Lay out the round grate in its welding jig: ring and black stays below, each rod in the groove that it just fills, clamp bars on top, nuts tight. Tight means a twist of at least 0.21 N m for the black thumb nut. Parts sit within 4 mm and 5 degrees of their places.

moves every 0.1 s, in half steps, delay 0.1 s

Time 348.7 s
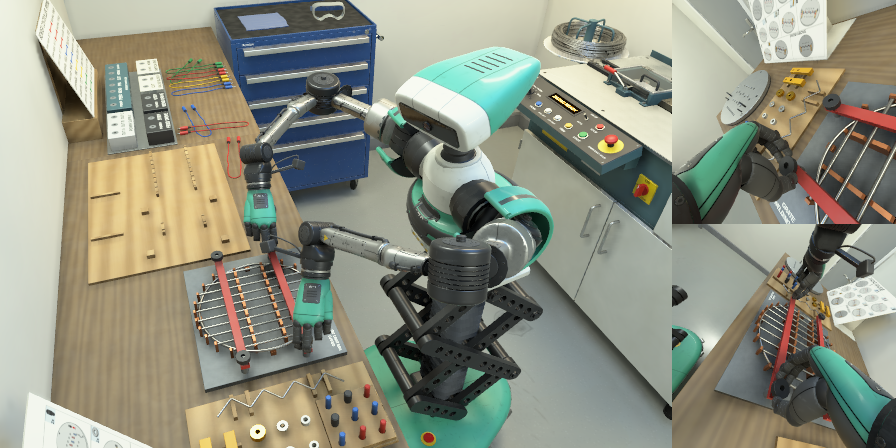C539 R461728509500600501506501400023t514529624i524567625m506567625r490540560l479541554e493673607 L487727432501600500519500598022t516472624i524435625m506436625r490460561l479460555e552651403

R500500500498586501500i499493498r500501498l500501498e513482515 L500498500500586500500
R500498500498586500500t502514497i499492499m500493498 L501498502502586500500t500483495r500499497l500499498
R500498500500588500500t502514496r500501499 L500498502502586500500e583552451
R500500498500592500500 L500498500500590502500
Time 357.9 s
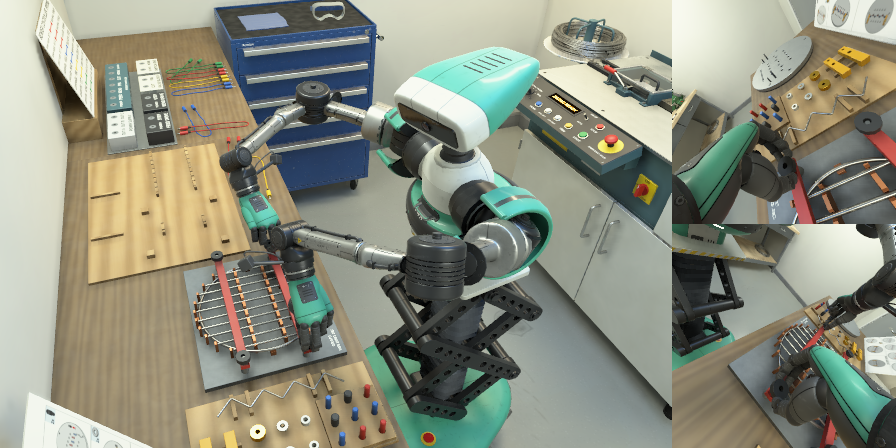C539 R461728508500600500555500416021t514529624i524566625m506564625r490540563l479540556e487675598 L487728432500600500467500594021t516472624i524436625m506435625r490460562l479460557e543653409

R502500500500602500500t502515496i499492497m500493497r500500497l500500498e541484553 L502498500500602500500t499486496i499506498m500507497r500500497l500500498e566492456
R500500500498596500500l500500498 L502498500500596500500t497486496l500500498
R502498500498590501500r500501497l500501498 L502498500500592500500r500499497l500499498e576506454
R502498500500588502500 L502498500500590500500l500499498
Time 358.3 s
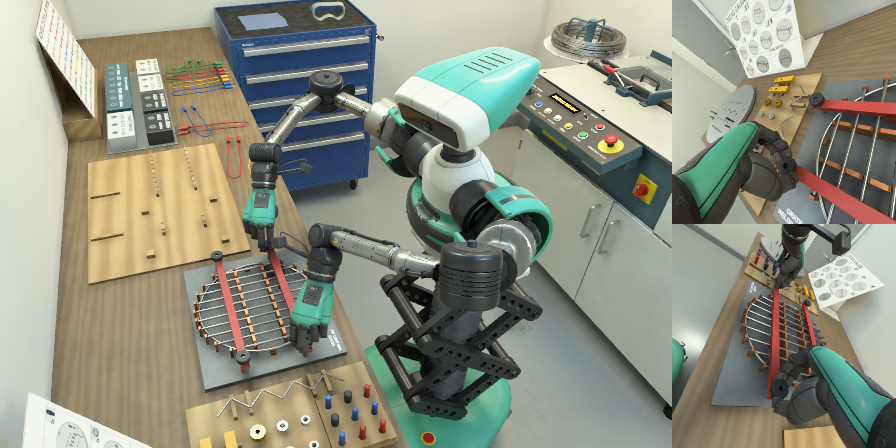C539 R461728509501600500476501403020t514529624i524566625m506564625r490540559l479540553e496672611 L487728433501600500547500588021t517471624i523436625m505435625r490460559l479460554e560652398

R502498499500588500500 L502498500500588502500e584544450
R500498498498590500500r500501498l500501499 L502498499501588502500
R500498498500594500500 L502498499502592500500r499499499l500499499
R500498500500598500500 L502498499502596500500
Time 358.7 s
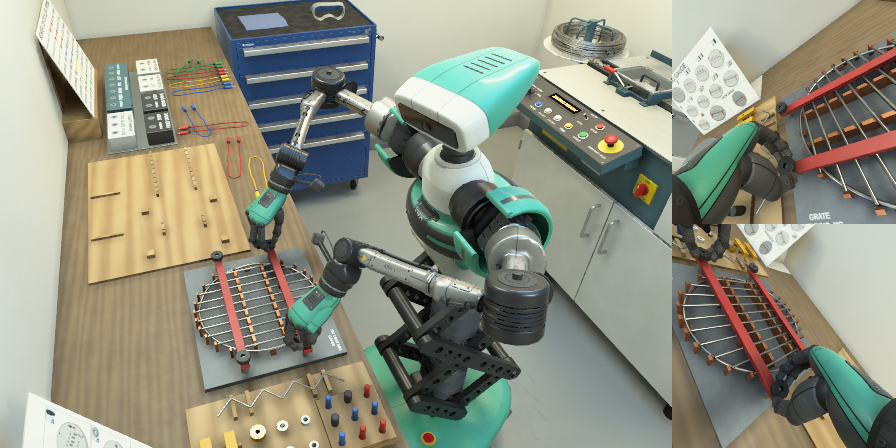C539 R461728509501600500428501431021t514529624i524565625m506564625r490541557l478541552e495670610 L487728433500600500587500549021t516471624i523436625m505434625r490459557l478459552e573659391

R500498500500596500500r500502499l500500499 L502498499502596500500t497487496m501508497r500498499
R500498498500590500500e457476420 L500498498501590502500e537518492
R500498500502586500500 L500496498501586502500e515518495
R498498500502586500500 L499496498502584500500e497534493
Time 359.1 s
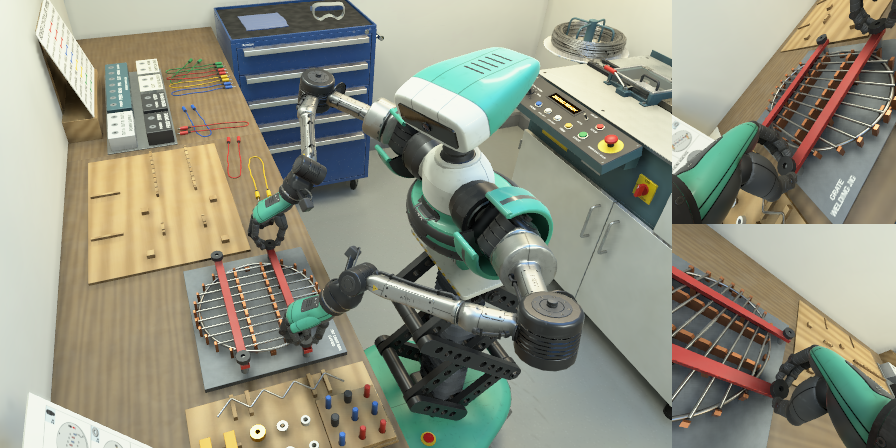C539 R462728509501600499400501493021t513529624i524565625m506564625r490543556l478542551e487667597 L488728433501600499598499482021t515471624i523436625m506434625r490458556l478458551e584666387

R498498500502586499500 L499496498502584500500
R500500500502590499500e479480415 L499496498502588500500e465534500
R500500500502600499500t504515496e493446404 L499496498502598500500
R500500500502608499500t502509498i499496499m500496499e506430403 L499496498502608500500t499492498i500503499m500505498
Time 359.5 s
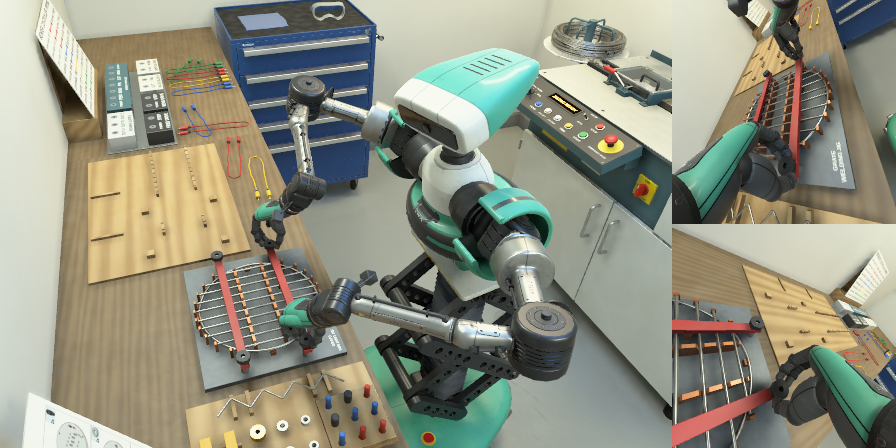C539 R462728509500600499415501553021t513529624i524565625m506564625r490543556l478542551e481664579 L488728432500600499569499427021t515471624i524437625m507434625r490457556l478458551e581672386

R500498500500612498500t500501500i500499500m500499500e513440409 L496496499502612500500t500499500i500501500m500501500
R500498500500572498500t500499500i500501500m500501500e514458440 L496496501502570499500t500501500i500499500m500499500
R500498500502486499500t500499500i500502500m500502500 L498496501500484498500t499502500i499499500m500499500
R501498502502418499500t501498500i500503500m500502500e514474538 L500496502500418500500t499502500i499498500m500497500
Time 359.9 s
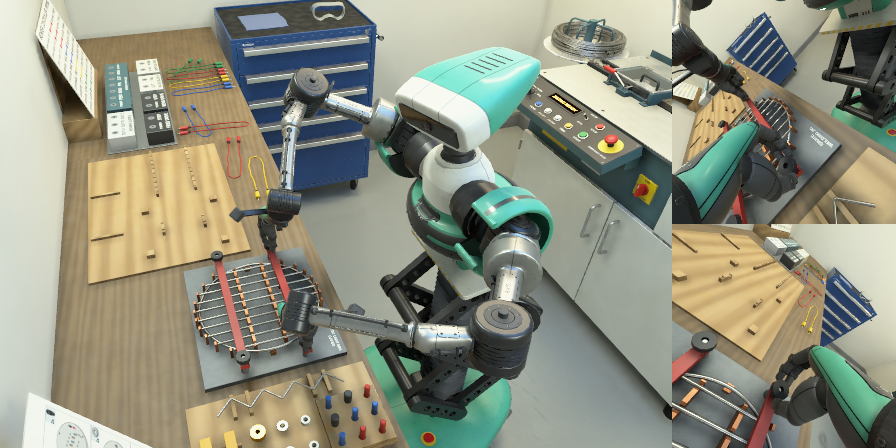C539 R462728508499600500469500595023t512527624i524566625m506565625r490543556l478542551e483652563 L488728432500600500506500400023t516473624i524435625m507433625r490457556l478458551e566673390

R503498503500392500500t501498500i500503500m500503500 L502498500500392500500t499502500i499498500m500497500
R502498500500394500500t501493499i500507500m500508499r500499502l500499501e517486576 L501498502502394500500t500507500i500493500m500494500r500502502l500501501
R500500500502402500500t501493499i500505500m500507500r500498506l501498505 L500498502502402500500t500506500i500492500r500502506l500501503
R500500500502410500500t501495500r500498505l501499504 L500500502502408500500i500494500r500500505l500501503
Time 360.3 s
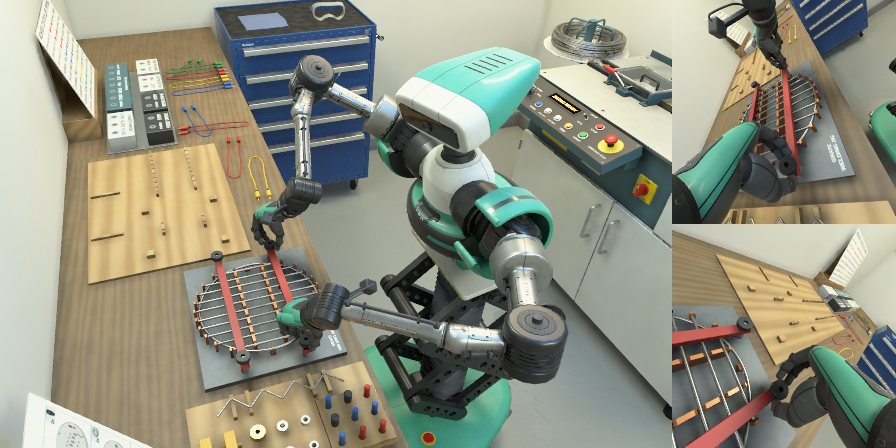C539 R462728509500600500412500547033t514522624i524571625m506571625r490543557l478541551e487648578 L488727432500600500574500433033t515477624i523430626m507428625r490458557l478459552e583673386

R500500500500412500500t501499500i500501500r500497505l501499506e521516585 L500500502500412500500i500498500r500501504l501501506
R502500500500412500500r500498504e521538595 L500498502500412500500r500500502l501501505
R501498502500408500500l500499504 L500500502500408500500r499500502e477494501
R499500504500400500500l500500502e531570597 L500502502498398500500r500500502l500501502
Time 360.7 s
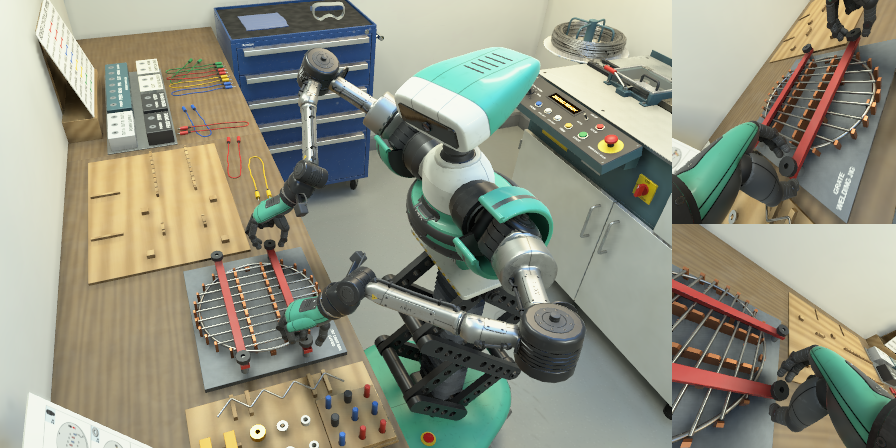C539 R462728508500600501402500483039t515519624i524573625m506574625r490539563l479540557e492655597 L488727432500600501600500492039t515480624i523426626m507426625r491459562l479460558e583671386

R498500501500398500500r500500502 L498502500498396500500r500500502
R495500503498406500500r500501501l500500501 L496496499498404500500r500500502
R498502501498414500500r500501501 L500502498499412498500r500500502
R498498500498418500500r500501501 L500500498499416498500
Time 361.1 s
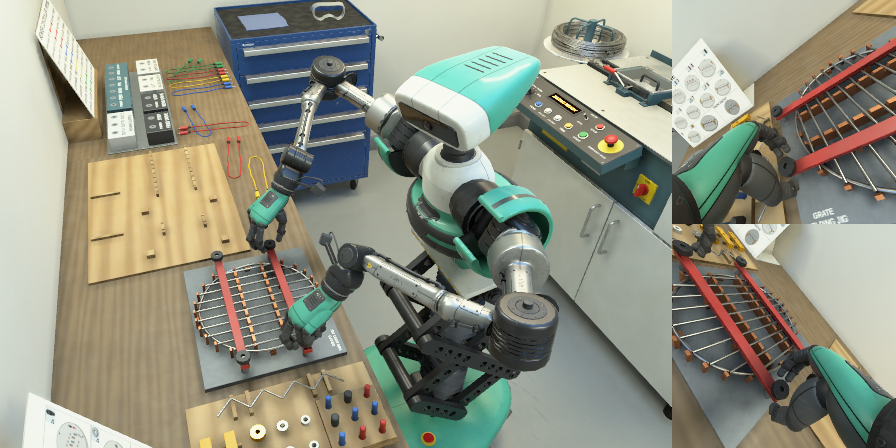C539 R462728509500600501432501427039t515520624i524573625m506574625r490539565l479539559e496663608 L487727433499600501585500553039t515480624i523426626m507426625r490459564l478461559e572667389

R496498499498418500500e495532503 L500502498499416498500r500501501e418476536
R496500499500418498500t500503500i500498500m501497500 L500502498499414498500t500497500i500503500m499503500
R498502501500410498500i500499500m500498500e472548477 L500500500497410497500t500495499m499503499e422486546
R500500500500402498500t500501500 L500500500499404496500t500497500m500503500e427470557
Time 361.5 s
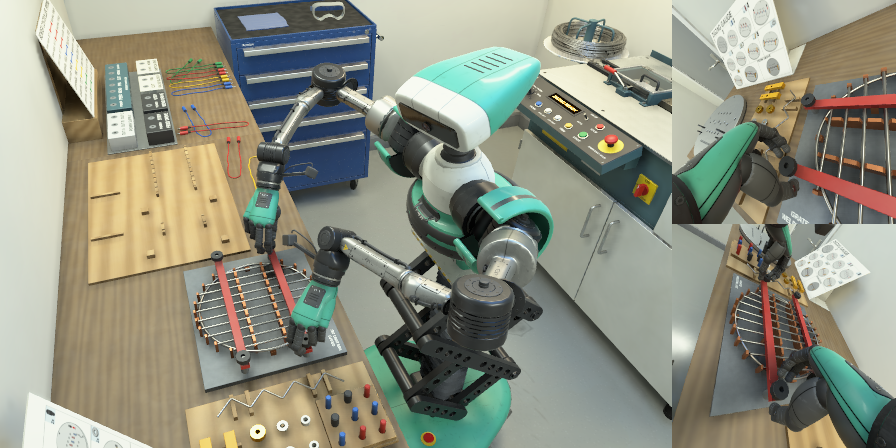C539 R461728509499600501494501400036t515521624i524572625m506572625r490540566l478539560e494671608 L487727432499600501530500595037t515479624i523427626m506427625r490460566l478461559e552663398

R500502500500398498500t500505500i500495500m500494500 L500500500499396496500t500493500i500507500m500507500e435446567
R500498498500398498500t500510500i500489500m500490500 L500498498499396498500t500491501i500505500m500510501e445446569
R503496497499430498500t500503500i499499500m500498499 L502496500499430498500t500496500i500506500m500505500
R502500499t501507498i499498499m500498498r500500498l501500498 L502498500500472498500t500501500i500506500m500500499
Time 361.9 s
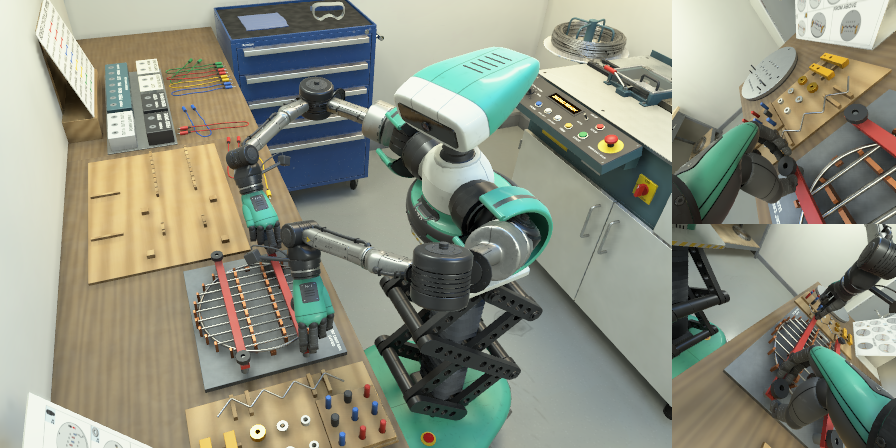C539 R461728509499600500556501417027t515525624i524568625m506567626r490540566l478539560e487674598 L487727432499600500466500594026t515473625i523433626m506433626r490460566l478461559e543655408

Rt501511496i499496498m500497497r500500497 L502498500t502494498i500503499m500504498
Rt501508498i500497499m500497499l501500497 Lt502487496i499504498m500507497r500500498l501499498
R502498500500504500500t500505499r500500497l501500497 L501500502500504498500r500500497
R502498500500540500500t501505499r500500497 L500498500500540500500t502488497i499505498m500505498l501499497e516484493
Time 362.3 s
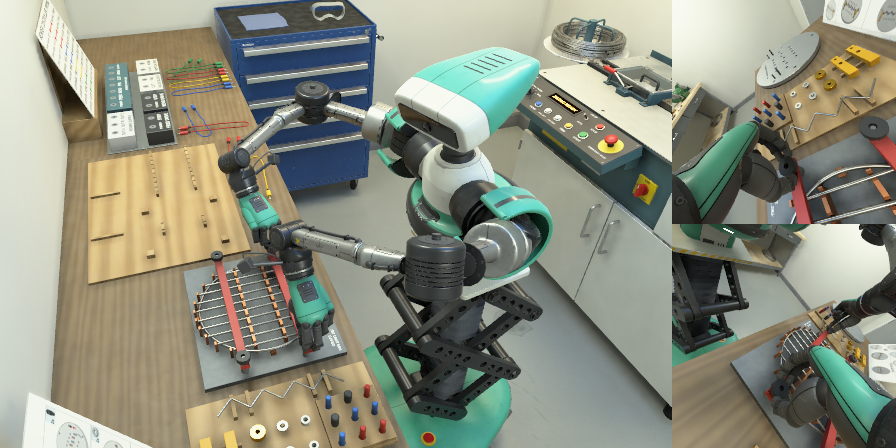C539 R461728508500600500565500424023t515528623i524567625m506566624r491540563l479539557e486675596 L487727432500600500455500589023t514472624i524435625m506435625r490460565l479461558e542655410

R502498500500582500500t501507499i499496500m500496500l500500498 L502498500500582500500r500500497
R501498502500602500500t502508498i499495499m500496499r500500497l500500498 L502498500500602500500t502488497r500500497l500500498
R502498500498602500500t503510498i499494499m500495499l500500498 L502498500500602500500t502486497i499506499m500506498l500500498e563492457
R502498499498596500500t503511497i499493498m500494498r499500497l500501498 L500498500500596500500t501485496i499508498m500507498r500500497l500500498
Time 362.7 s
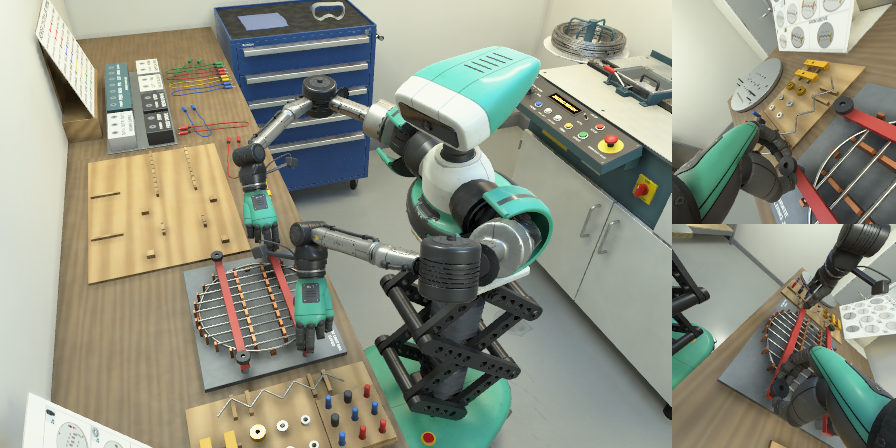C539 R461728509500600501513501401022t514529623i523567625m506565625r491540560l479539554e493673608 L487728432500600500512500599022t516472624i523434625m506435625r490460561l479460555e552652403

R502498499498590500500r499501498l500501498e524482528 L500498500500590500500t500484496l500499498
R502498500498586500500t503513497i499493498m500494498 L500498500500586502500r500499497l500499498
R502498499500586500500r500501499l500501498 L502498500500586502500l500499498
R502498499500588500500t504513497r500501499 L502498500500586500500
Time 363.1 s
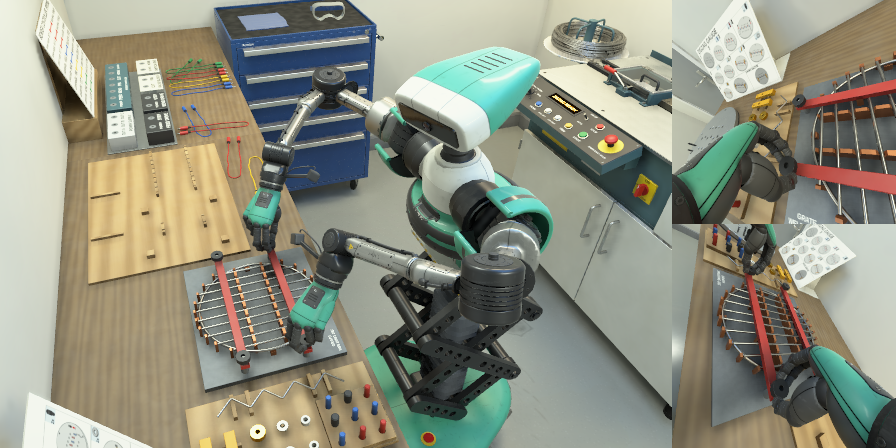C539 R461728509501600500450501414021t514529623i523566625m506564624r490541558l479540552e497671611 L487727432500600500571500571022t515472624i524435625m506435625r490460558l479459553e568656393

R502498499500592502500 L500498500502590500500r499499498l500499498
R502498499500598502500 L502498500502596500500
R500498498500598502500r500501499l500501500 L502498500500596500500
R500498498500592500500e455476420 L500498500500590500500r500498499
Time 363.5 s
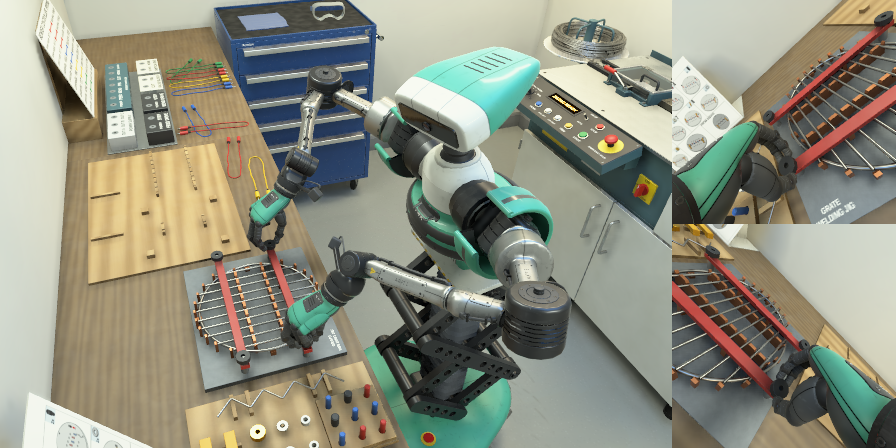C539 R462728509501600500406501465021t514529624i524566625m506564625r490541557l478541551e490668601 L487727432501600500599499510022t515471624i524434625m506435625r490459556l478458551e583664388

R500498498500588500500 L500498500502586500500
R498498500502586500500e465480414 L500498502501586502500e501528494
R498498500502586500500e482486446 L500498502501586502500e485538494
R499498498502588500500e477488413 L500498500500588500500e470536497
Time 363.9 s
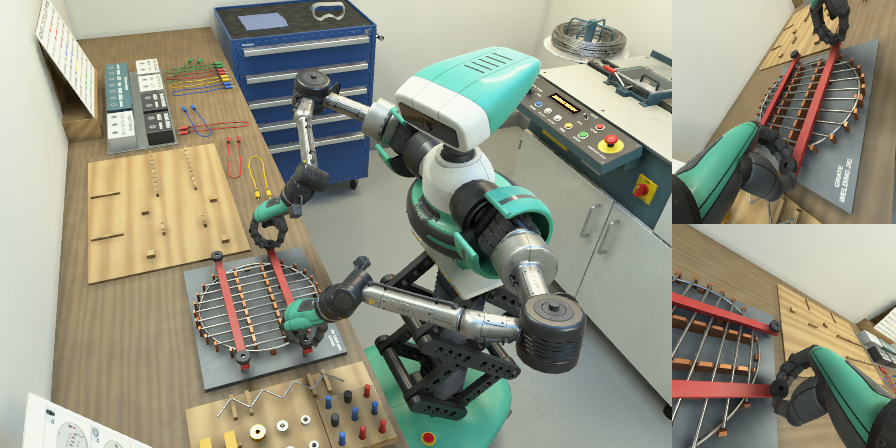C539 R462728509501600499404501528021t514529624i523566625m506564624r490542556l478542551e483664585 L487728432500600500586500449022t515472624i524435625m506435625r490457556l478458551e583670386

R500500498502598499500e489460405 L500498500500598500500
R500500498502606499500t503509498i499496499m500497499r500501500e503436400 L500498502500606500500t500490497i499505499m500505498
R498498500502610500500t501502500i500499500m500499500r500501500e514434405 L500498502502610500500t500498500i500501500m500501500
R498498500502586500500t500499500i500501500m500501500r500499500e513458435 L501498502502584500500t500501500i500499500m500499500
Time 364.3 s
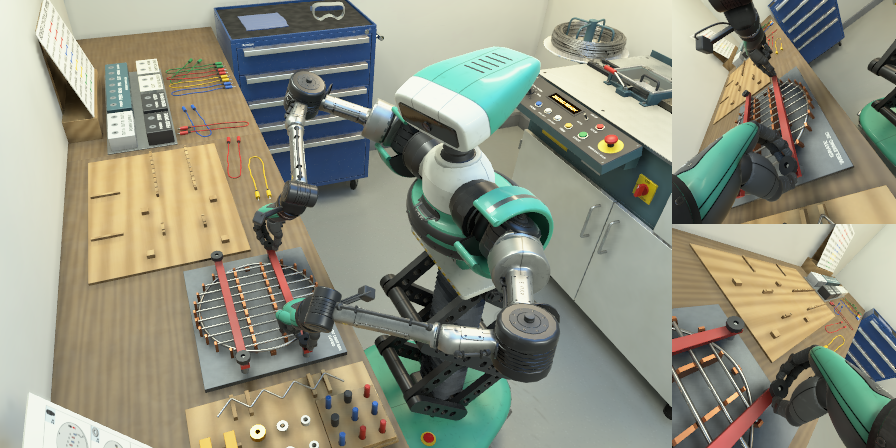C539 R462728509501600500447501585021t514529624i523566625m506564624r490543556l478542551e483653565 L487728432500600500530500405022t515472624i524434625m506435625r490457556l478458551e569673389

R498498500500504500500t500499500i500502500m500502500r500499500 L501498502500504500500t500501500i500499500m500498500
R500498502500428500500t501498500i500503500m500502500 L501498502499428498500t499501500i500498500m500498500
R501498502500396500500t501498500i500503500m500502500e513482558 L504498501499396498500t499502500i500497500m500497500
R504498501501394502500t500494500i500506500m500507500r500499502l500499501 L504498501500392500500t500506500i500493500m500493500r500501502l500501501
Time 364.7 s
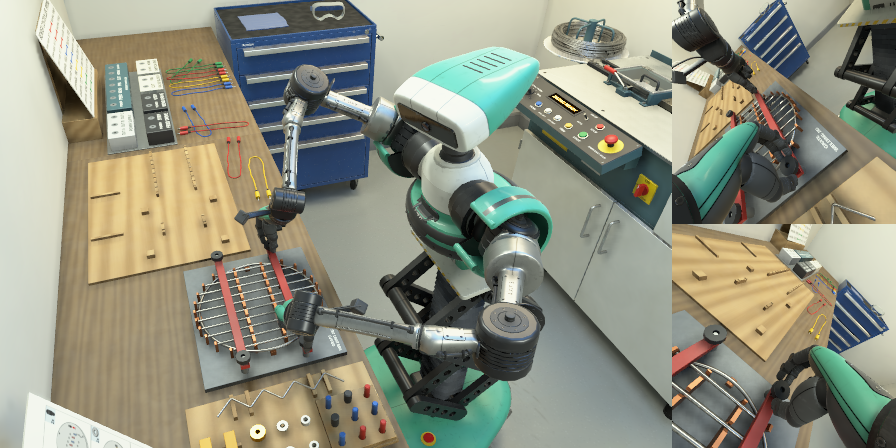C539 R461728509500600500447501585026t514526624i523568625m506566625r490542556l478542551e484650566 L487728432500600500530500405026t515474625i524433625m506433626r490457556l478458551e572674388

R502498500501400502500t500493500i500504500r500497503l501498505e519492578 L501500502500400502500t500506500r500503503l501503503
R500500502500408500500t500495500r500499506l500499503 L499500504500408502500i500496500r500502506l500501504
R498500501500412500500l501499506 L500500502500410502500r500501504l500501503e523488499
R500498500500412500500r500500503l500499504 L500498502500412502500r500500503l500501506
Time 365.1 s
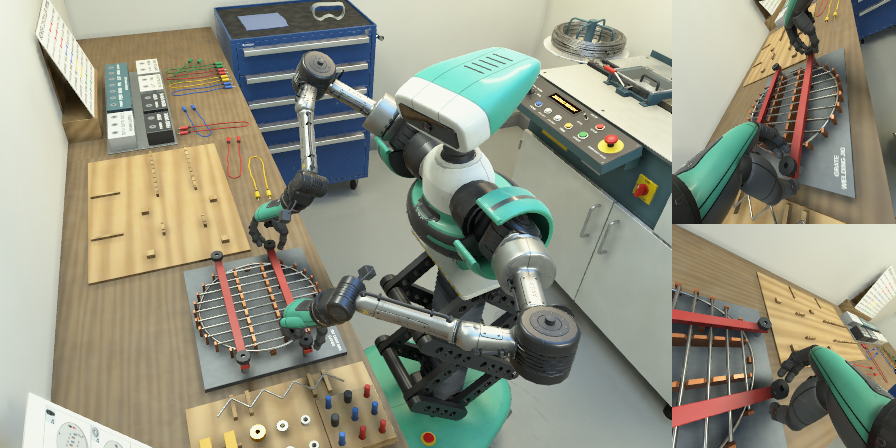C539 R462728509501600500402501519038t514520624i524573625m506573625r490540561l478540555e489650587 L488728432501600500590499457039t515480625i524426625m506427626r490460560l478460554e585672386

R502498500500410500500r500500502e525546594 L500498502500410500500r500499504
R500500502500402500500r500500502l500499502 L500502502500400500500
R497502503500398500500r500500502 L498500500498396500500r500500502
R496500501498406501500r500500502 L496498499498404501500r500500502
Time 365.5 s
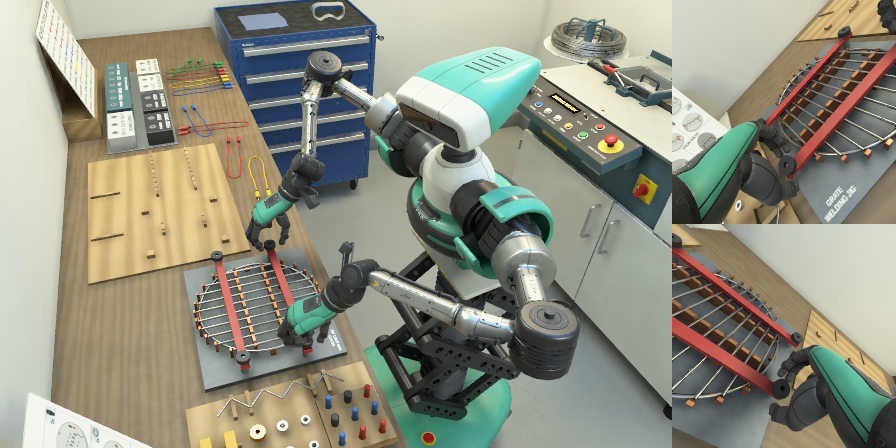C539 R462728509501600501413501451039t514519624i524573625m506573625r490540564l478539559e495659605 L488728433501600501597499526039t515481625i524426625m506426626r490459564l478461559e577669387

R498500501498414500500r500500502 L498500500498414501500t500499500
R498498500498418500500 L500500500498418500500r500501501
R498498500498420500500e496538507 L500500500499418498500r500501501e414478534
R496500499500420500500t501502500m500499500 L500500500499416498500t500497500i500502500m500502500
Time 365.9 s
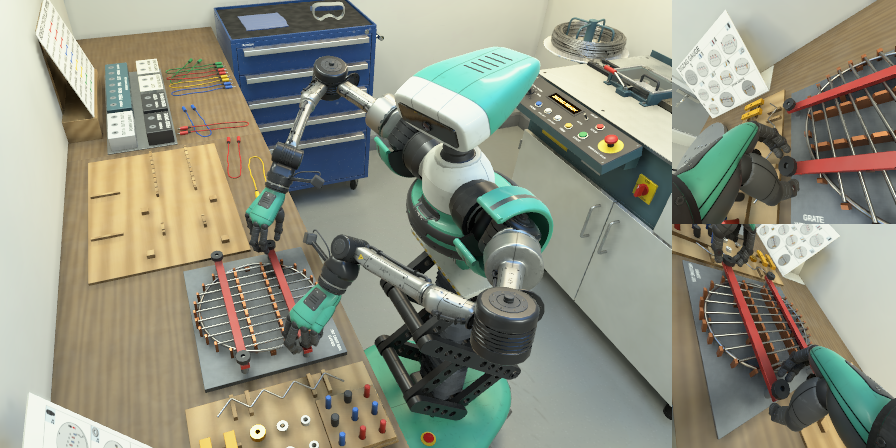C539 R462728509500600501453501412039t514519624i524573625m506573625r490540566l478539559e497664610 L487727432499600501568500574039t515480625i524426625m506426626r490459566l478461559e565667391

R498502501500414498500m500500501e475556482 L498500500499412498500t501495499m500502499e422486544
R498500500500406498500t501507499i500498500m500498500r500500499l501500499 L500500500499406498500t500497500i500501500m500502500e424474552
R500502502500398498500t500505500i500496500m500496500r499500500l501500500 L500500498499398498500t500494500i500506500m500506500e434448565
R500498498500392498500t500509501i500490501m500490500 L500498498499392498500t500496500i500511500m500510500e442436573
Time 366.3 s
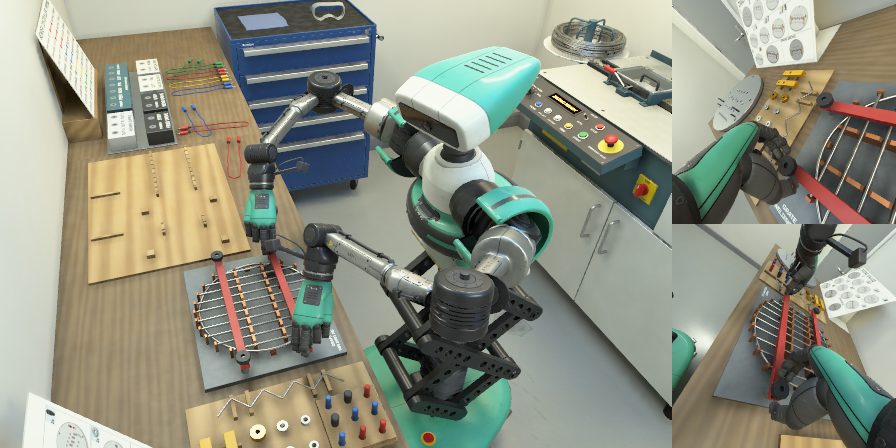C539 R461729509499600501515501401036t515522624i524573625m506573625r490540566l479539559e492673606 L487728432500600501509499600033t515476624i524428625m506428625r490460566l478461559e550662400

R502500499499418498500t500505501i500492501m500492501r500500501l500500501 L500498498498418500500t500495500i500505500m500505500e460452558
R501498496499462498500t500504499i500498500m500497499r500501500 L500496498498462500500t500499500i500506500m500506500
Rt500509497i499499498m500498498r500500497l500501498 Lt501494499i499501499m500502499
R502500500t499512496i499497498m500497497l501500497 L502498500t501489497i499505498m500506497r500500497l501499498
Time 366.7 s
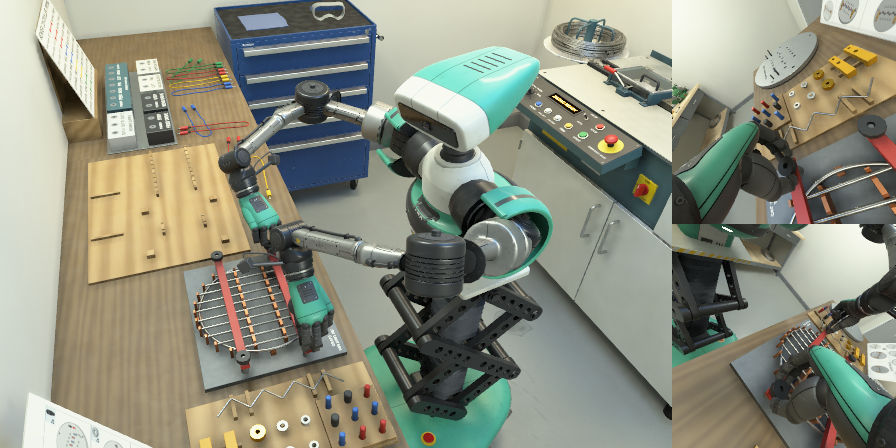C539 R461728508500600500566500425024t516527625i524566626m506566625r490540566l479539560e486675595 L487728432500600500455500589024t515474625i524436626m506434626r490460566l478461559e542653411

Rt499509497i500498499m500498499r500500497l501500497 Lt501484496i499506498m499507497l501499497
R502498500500528500500t500514496i500496499m500495498r500500497l501501498 L500498500500528500500t501483495i499507498m499508497r500500497
R502498500502572500500t500518494i499493498m500493497r500500497l501500498 L502498500500570500500i499508498m499509497r500500497l501499498e531484481
R502498500500598500500t501515496i499494499m500494498l500500498 L502498500500598500500t501482494i499509497m500510496r500500497l501500498
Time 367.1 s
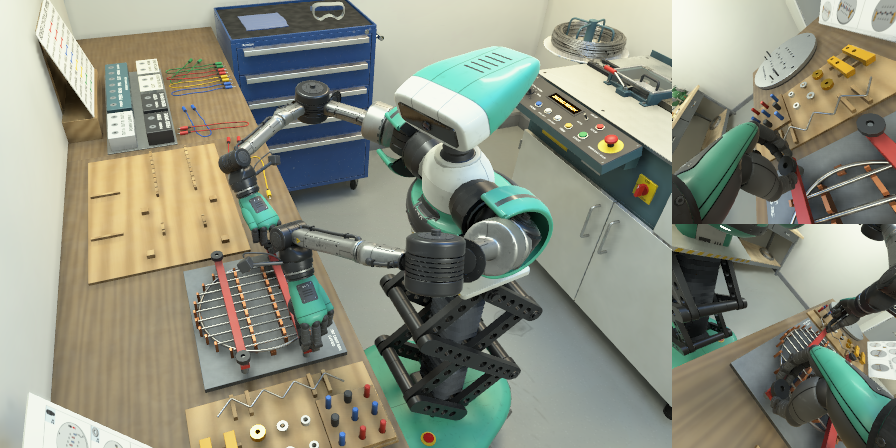C539 R461729509500600500554500416022t515529624i524566625m506566624r490540562l479540556e488674601 L487728432500600501469500595021t515472624i524436625m506435625r490460563l479460556e544652409

R502498500498602501500m500493498r500500497l500500498 L502498499500602500500t501481494m500510496l500500498
R500496500498598501500t502518494i499492498m499491497l500500498 L502498499500598500500t500477492i498511496m500512495r500500497l500500498e568496456
R500498498498592500500t502520493i499491497m499490496r500501497l500501498 L502498499500592500500t500475491i498512496m500513494l500500498
R500498498498586500500l500501498 L502498500500586502500m500512495r500499497l500499498
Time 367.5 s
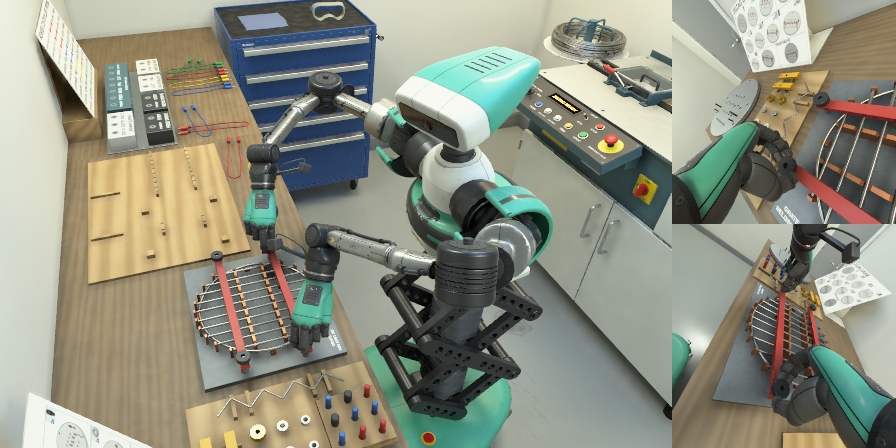C539 R462729509500600501483500401021t515530624i524566625m506566625r490540559l479540553e496673611 L487728433501600500540499591020t516471624i524437625m506436625r490460560l479460554e558651400

R500496500500586500500t502523492i498489497m500488496r500501498 L502498500500586502500l500499498e580540449
R500496500500588500500r500501499l500501499 L502498499500588500500
R500498500500590500500 L502498499500590500500r499499499l500499499
R500498500500596500500e466478451 L502498500502594500500e579556467
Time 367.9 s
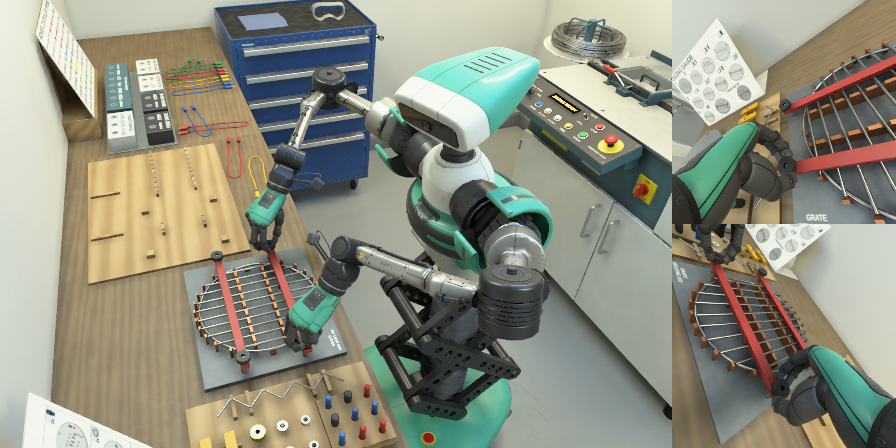C539 R462729509500600500434500425021t515530624i524565625m506566625r490541557l478541552e496671610 L487728433501600500583499556020t516471624i524437625m506435625r490459558l478459552e570657392

R500498500500598500500r500501499l500501499 L502498499502596500500
R500498500500594500500 L500496498501592502500m499514494r500499499
R500498500500588500500e459476419 L500496498501588502500
R500498502500586500500 L500496498501584502500
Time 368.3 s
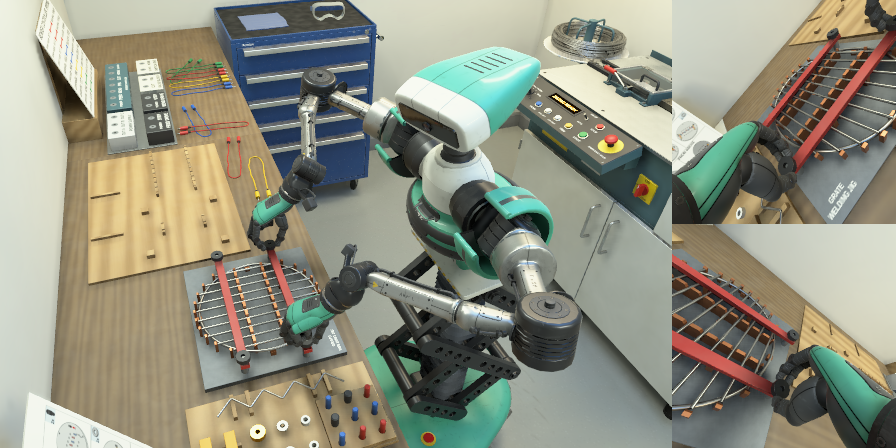C539 R462729509500600500401500485021t515530624i524565625m506566625r490542556l478542551e488667598 L488728433501600499600499490020t515471624i524437625m506435625r490458557l478458551e584667387

R500498502500586498500 L499496498502584500500
R500498502500586498500e475492420 L498496500502586500500
R500498500500594498500e487466415 L498496500502594500500e454546502
R502498500500604498500t502519494i499492498m500491497r500501500e500442403 L498496500502604500500t500480494i498509498m500511496r500499499
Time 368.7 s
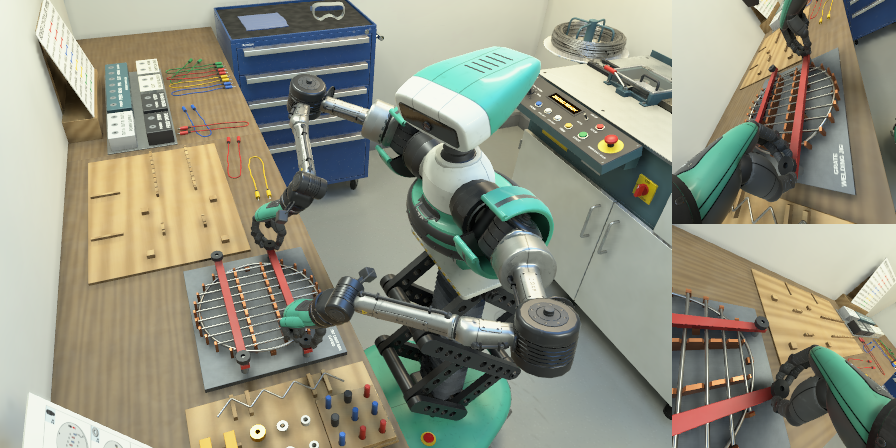C539 R462729509500600499416500554021t515529624i524565625m506565625r490542556l478542551e481662576 L488728432500600499569499427020t516471624i524437625m505435625r490458556l478458551e579673387

R502498500500608498500t500507498i499497499m500496499e513428409 L498496500502610499500t500492498i499503499m500504499
R501498502500600500500t500499500i500501500m500501500r500499500e516446422 L498496501502600499500t499500500i500499500m500499500r500501500
R500498502500528500500r500499500e516460467 L498496501502528500500t499501500m500499500r500501500
R501498502500444500500t500499500i500502500m500502500 L500496502500446500500t499501500i500499500m500498500
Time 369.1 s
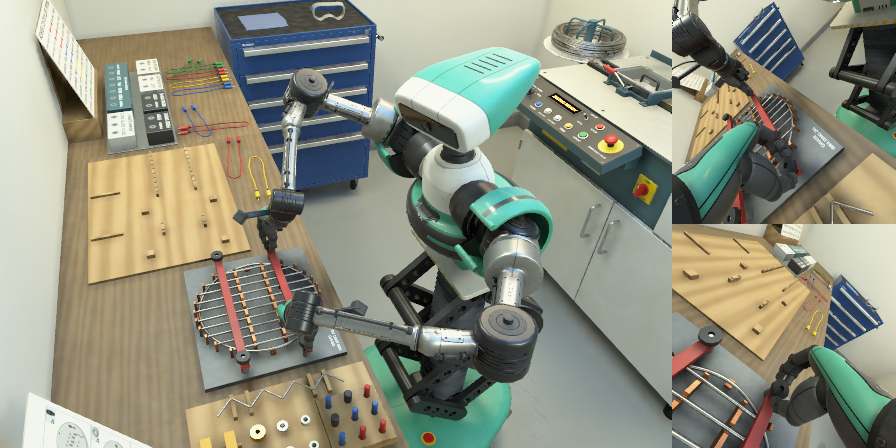C539 R461729508500600500471500596024t515527624i524566625m506566625r490542556l478542551e484650562 L487728432500600500505500400023t517473625i524435625m505435626r490458556l478458551e567675389

R503496503500400500500t500499500i500503500m500502500 L503496503500402500500t498501500i500498500m500497500
R503498503500390500500t500495500i500506500m500505500r500500501l500500501e514488573 L503498503500392500500t499505500i500496500m500495500r500500501l500500501e577492485
R500500502500396500500t499493500i500506500m500506500r500499502l500498503 L500498502502398500500t500508500i500492500m500493500r500501502
R500500500500404500500r500499506l501497504 L498498501502406500500i500494500r500501506l501502505
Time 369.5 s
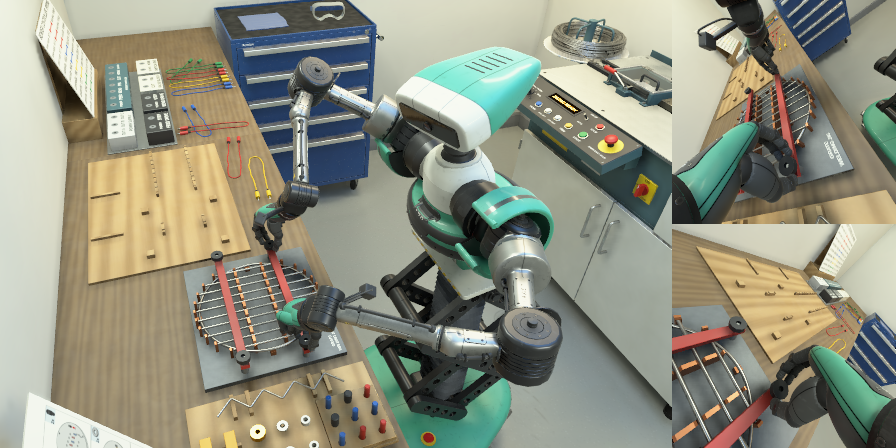C539 R462728509500600500422500563029t516525624i524569625m506569625r490542556l478542551e486648572 L488728432500600499561499420028t515475625i524432625m505431626r490458556l478458551e579674387

R500500498500408502500t500497500r500499505l501499504e521510585 L500500502502410500500t500503500m501497500r500501505l500501503
R502498499500410502500l501498503e520532591 L500500502500412500500l501503504
R502498500500410500500r500500502l501498503 L502500500500412500500r500500502l501502503
R500500502500404500500r500500502l501499503e526566599 L500500500498404500500r500500502
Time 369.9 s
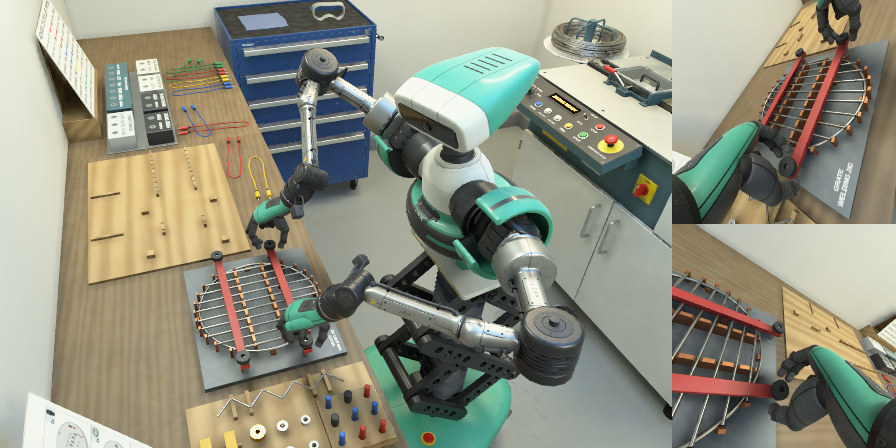C539 R462728509501600501400501492039t515520624i524573625m506574625r491540562l479539556e491653594 L487727432500600501599500484039t515481625i524427625m506426626r490460562l478461556e584673386

R500500500498396501500l500500502 L498502500498396500500r500500502
R498498501498398501500r500500502 L498500500498398500500r500500502l500500501
R498498501498408501500r499500502l500500501 L498500500498408500500r500500502
R500498500498414501500l500500501 L499500498499414498500r500500502l500499501
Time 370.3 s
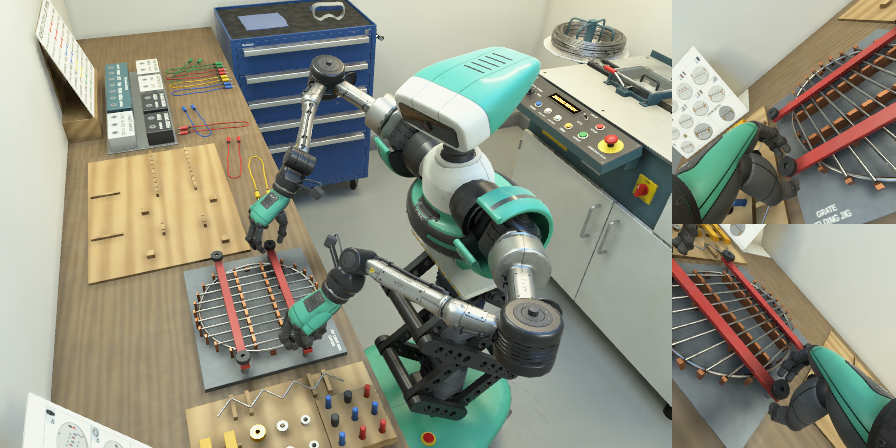C539 R462729509501600501431501428039t515520624i524573625m506574625r491540564l479539558e497663609 L487727433499600501585500553039t515480625i524427625m506426626r490460564l479462558e570669389

R499498498498416501500r500500502e500530510 L500500498499416498500e414476535
R498498500498418500500r500500501e487544501 L500500500499416498500t500499500i500501500m500501500l500499501
R498500501500414500500t500502500e478554487 L500500500499412498500t500497499m500502499e422488544
R500500502500406500500t500508499i499497500m500496499r500500499l500501499 L502502500499406496500t500490498i499504499m500505498r500500499l500500499e425474550
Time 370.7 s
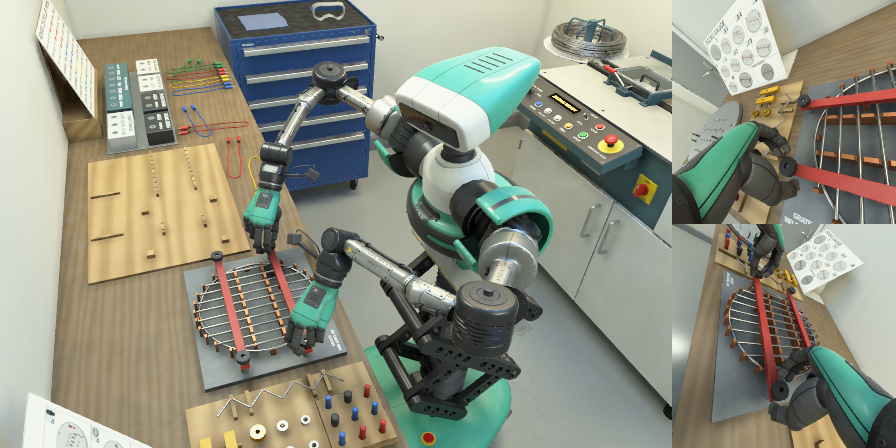C539 R462729509500600501485501401039t515520624i524573625m506574625r490540566l479539559e495672609 L487728432498600501538500592038t515480625i524427625m506426626r490460566l479461559e554666396

R500498498498398500500t500504500i500496500m500496500r500500501l500500501 L500498498499400496500t500494500i500505500m500506500r499500500l501500500e432446564
R500500498500394500500t500508500i500491500m500491500r500500501 L502500499499394496500t500491500i500510500m500510500l500500501e441436570
R500498498500412500500t500501500i500499500m500500501r500500501 L500496498499410498500t500500501i500500501m500500501l500500501e456442564
R500498498500452498500t500510498i499496499m500496499r500500498l501501498 L500496498499452498500t501490498i499504499m500504499r500500498l500500498
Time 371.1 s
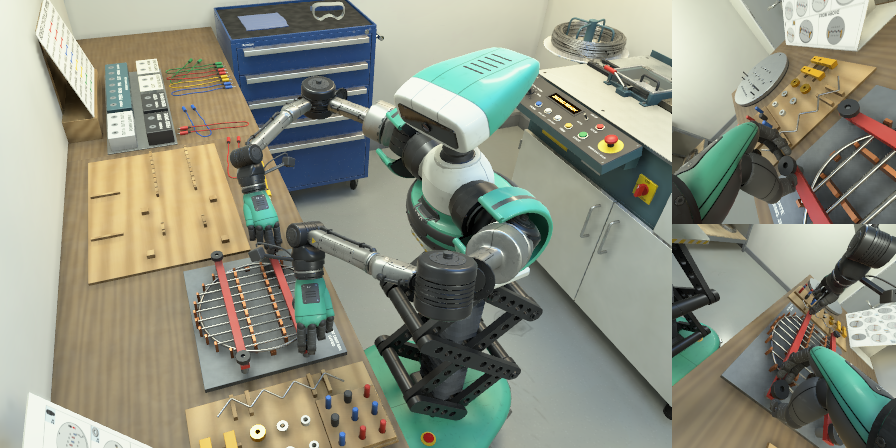C539 R461728509499600500556501417026t516526624i524567625m506568625r490540567l478539560e486675597 L487728432499600500466500594024t515473624i524434625m507433626r490460566l479461560e542654409

Rt501519494i499493498m500493497r500500497 L502496500500486498500t502481494i499507497m499508496r501500497
Rt502524492i499489497m500489496r500500497 L504498501500498498500t503477492i499511497m499512495
Rr500500497l501500497 Li499509497r500500497l501499497
R504500499500522500500t503522493i499489498m499491497r500500497 L504498499500520500500t502477492i498510497m500513495r500500497
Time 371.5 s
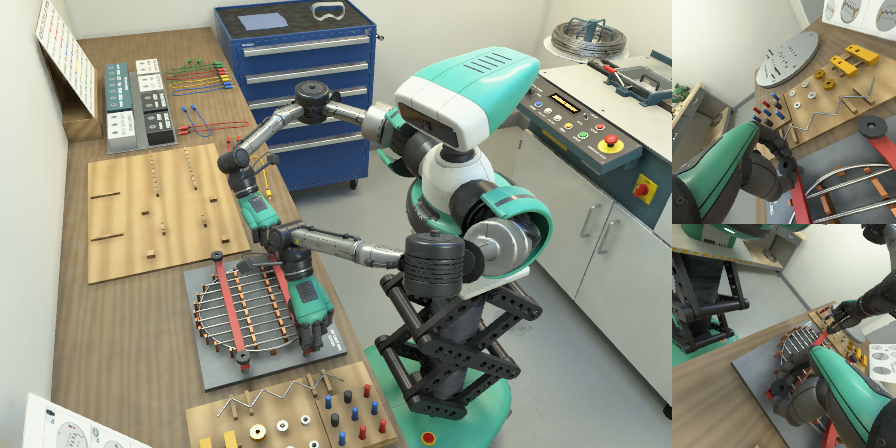C539 R461728509500600500566500425021t515529623i523566625m506565624r490540564l479540558e485675595 L487728432500600500455500589022t515470624i524435624m506433625r490460564l479461557e541654411

R504500501500564500500t503522493i498489497r500500497 L504498499500562500500e526486484
R504498501500594500500t503523492r500500497l500500498 L504498499500594500500r500500497l500500498
R502500500500602500500m500492497l500500498 L502498499500604500500t500477492l500500498
R502500499498602500500r500500497l500500498 L502498499500602500500e568494456
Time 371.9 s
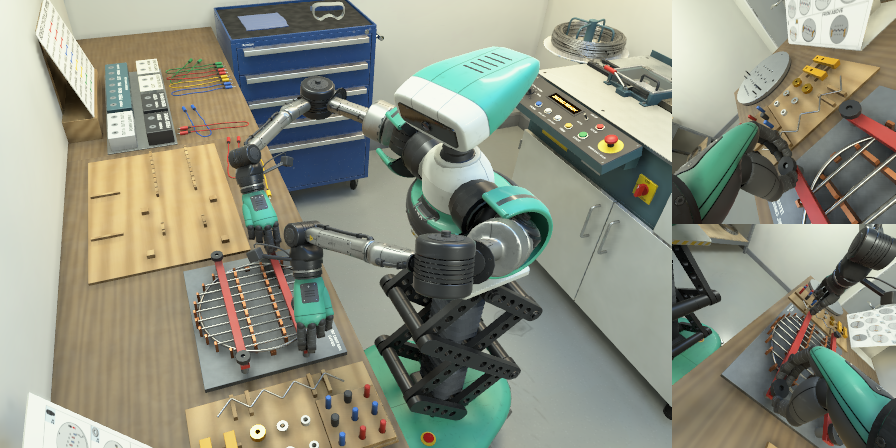C539 R461728509500600501523501403020t514530623i523566625m505565624r490540560l479540555e492674606 L487728432500600500501500600020t518470624i523436624m506435625r490460560l479460554e550652404

R502500499498596501500 L502498499500596500500t498477492r500499497l500499498
R502500499498590501500r500501498l500501498 L502498499498592500500
R500500498500588500500 L502498499500590500500e582538449
R500500498500588500500 L502498499500588500500
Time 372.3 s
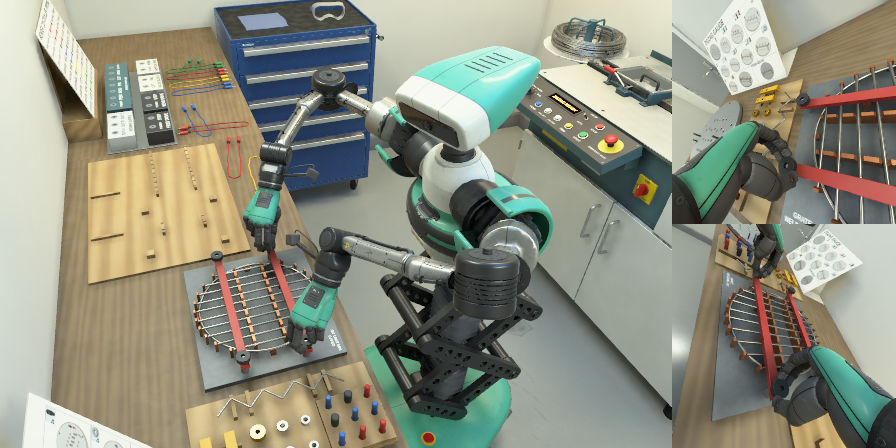C539 R462729509501600500455500411020t515530623i523566625m506565624r490540558l479540552e497672611 L487728433501600500565500576020t518470624i523436624m506434625r490459557l478459552e566655394

R500498498500590502500r499501499l500501499 L502498499500590502500t497477492r499499499l500499499
R500498498500596502500 L502498499500596502500
R500500498500598500500e456476432 L500498498500598500500
R499498498500594500500r500501499 L500498498502594500500t497478492r500498499
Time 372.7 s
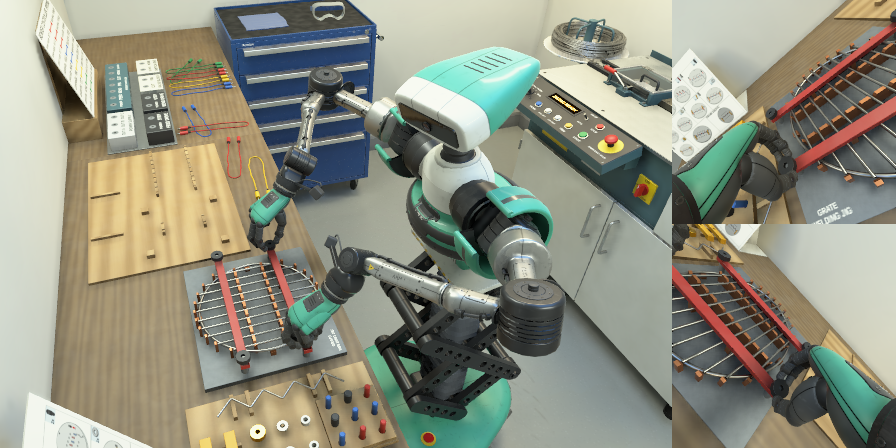C539 R462728509501600500413501450020t515530623i523566625m506565624r490541557l478541551e493670606 L487728433501600500596499527020t517470624i523436624m506434625r490458556l478458551e578662389

R499498498502586500500 L500496498501586502500
R498500500502584500500e463482420 L499496498501584502500
R498498500502584500500 L499496498501584502500e494536492
R498498500502586500500 L498496500501586502500
